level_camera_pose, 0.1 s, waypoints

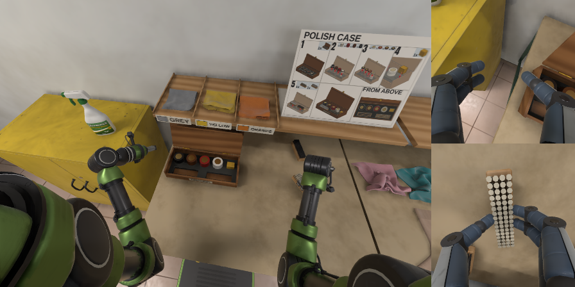R 421 750 320, 0 100 0, -92 0 -39, 24, tips 0 -20 145, 12 21 147, -12 21 147. L -337 660 457, -13 74 66, 98 0 20, 56, tips 0 37 145, 12 -36 147, -12 -36 147. Base. Camera 1631, 0 80 59, 100 0 0
R605688330500600500408500461024t500500500i500500500m500500500 L416665364487574566598500520056t500500500i500500500m500500500 B500500500

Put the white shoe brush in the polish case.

R593682330500600500419500442009t500511496i500490497m500490497 L415665364487574566598500520056t500499500
